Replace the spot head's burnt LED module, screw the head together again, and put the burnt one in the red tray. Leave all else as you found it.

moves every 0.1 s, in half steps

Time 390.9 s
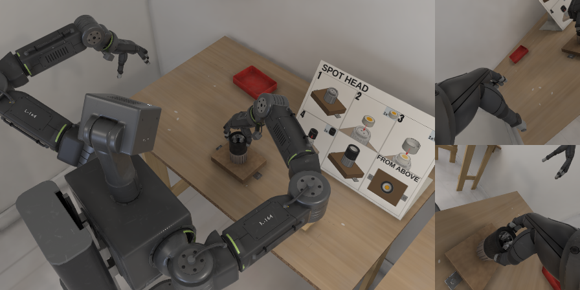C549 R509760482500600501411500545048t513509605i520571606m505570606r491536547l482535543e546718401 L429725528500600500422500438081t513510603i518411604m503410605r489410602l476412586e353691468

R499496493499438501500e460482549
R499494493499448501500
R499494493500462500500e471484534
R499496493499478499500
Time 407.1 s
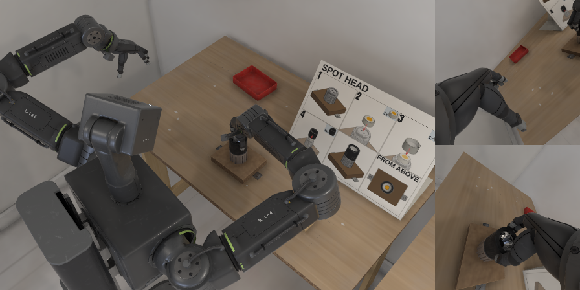C549 R509760482500600500469500595048t511509604i519571605m505570605r492535547l482535543e549704393 L429725528500600500422500438081t513510603i518411604m503410605r489410602l476412586e352692468

R497496497501432501500
R497496497500430500500
R497496497500430500500
R497496497500430500500
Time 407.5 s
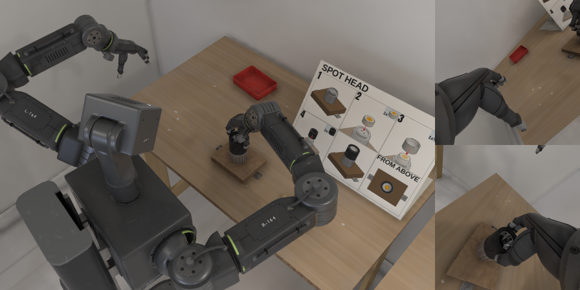C549 R509760482500600500435500576048t511509604i519571605m505569605r492535547l482535543e550713395 L429725527500600500422500438081t513510603i518411604m503410605r489410602l476412586e352692468

R499496496500432500500e478530536
R499496496500432500500t503522497r500501500e472514541
R499496496500432500500
R499494496500434500500e463496546
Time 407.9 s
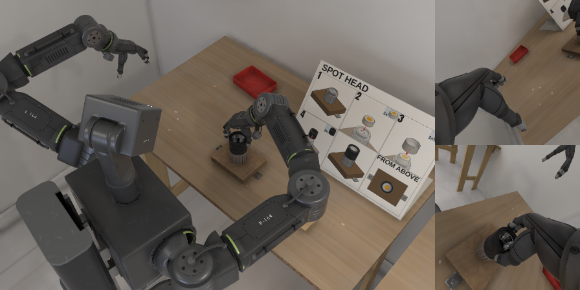C549 R509759482500600500413500549048t511509604i519571605m505569605r492536547l482535543e546717401 L429725528500600500422500438081t513510603i518411604m503410605r489410602l476412586e353693468

R499496496500438500500e460486549
R499494496500450500500e464480540
R499494496500462500500
hold
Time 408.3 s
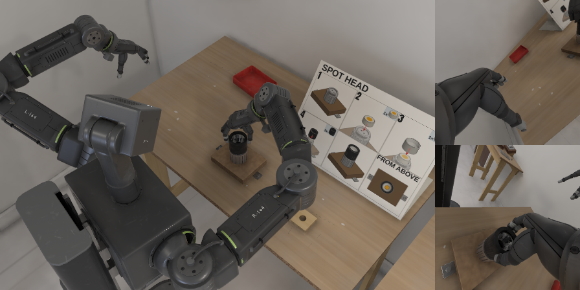C549 R509759482499600500402500518048t512509605i520571605m505569605r492536547l482535543e540715408 L429725527500600500422500438081t513510603i518411604m503410605r489410602l476412586e353692468

R499498499500490500500
hold
R500500497
hold
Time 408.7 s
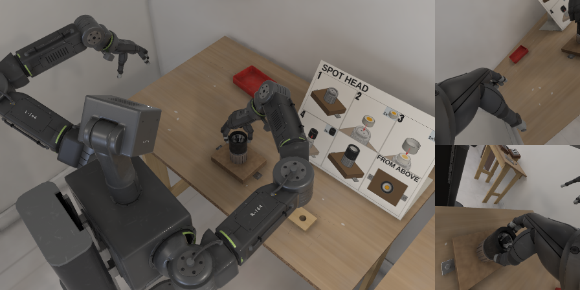C549 R509759482499600500401499511048t513509605i520571605m505569605r492536547l482535543e539715409 L429725527500600500422500438081t513510603i518411604m503410605r489410602l476412586e353693468

hold
R500494497e497486500
R500488497
R500478497501502499500e497472500
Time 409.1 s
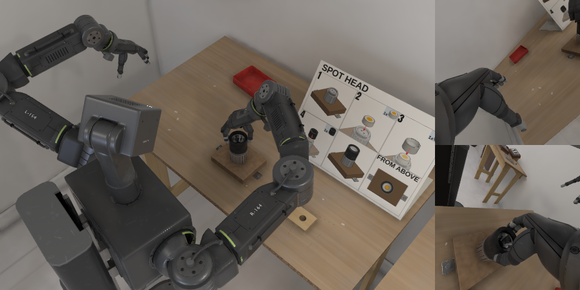C549 R509758482500600499401500511048t513509605i520571605m505569605r492536547l482535543e539714409 L429725527500600500422500438081t513510603i518411604m503410605r489410602l476412586e353692468

R500472497
R500466497500504500500
R500462497500504500500
R500460497500506500500e497474500
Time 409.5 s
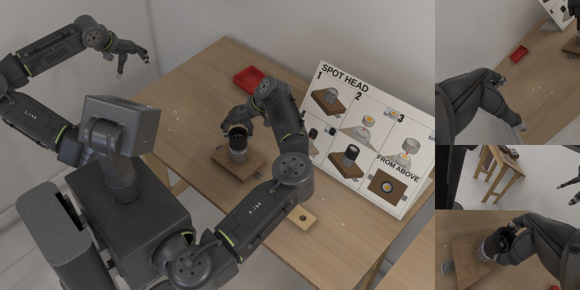C549 R509754482500600500401500513048t513509605i520571605m505569605r492536547l482535543e539710409 L429725527500600500422500438081t513510603i518411604m503410605r489410602l476412586e353693468

R500460497
R500462497500504500500
R500466497
R500474497500502500500
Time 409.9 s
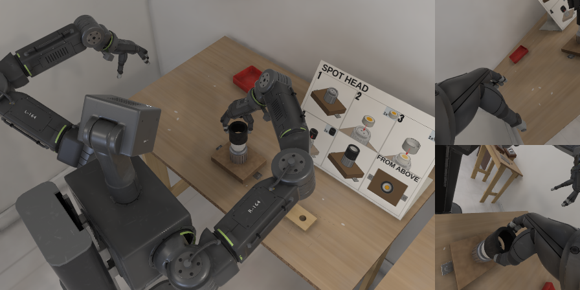C549 R509747482500600500401500515048t513509605i520571605m505569605r492536547l482535543e539706408 L429725527500600500422500438081t513510603i518411604m503410605r489410602l476412586e353692468

R499480496500502500500
hold
hold
Rt500522496i498489499m501488498
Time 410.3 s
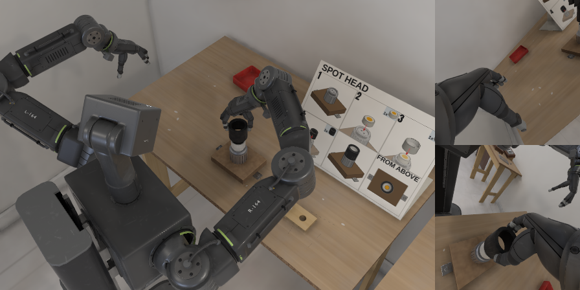C549 R509745482500600500401500516048t513509605i520571605m505569605r492536547l482535543e539705408 L429725527500600500422500438081t513510603i518411604m503410605r489410602l476412586e353692468

hold
hold
hold
Li501500500r500507501l500501501
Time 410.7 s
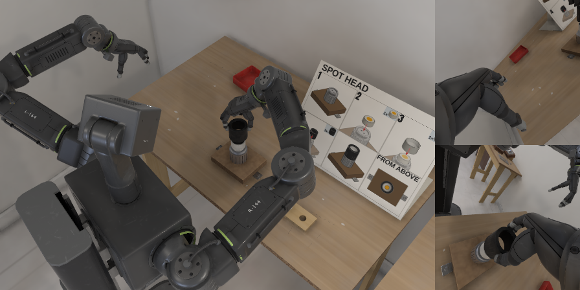C549 R509745482500600500401500516048t512509604i519570605m506569605r492536547l482535543e539705408 L429725527500600500422500438081t513510603i518411604m503410605r489410602l476412586e353692468

Lm501500500r500532497l501517506
Li502500500m502500500r501553476l505544499
Lr502548460l506553476
Lr502525458l504537460
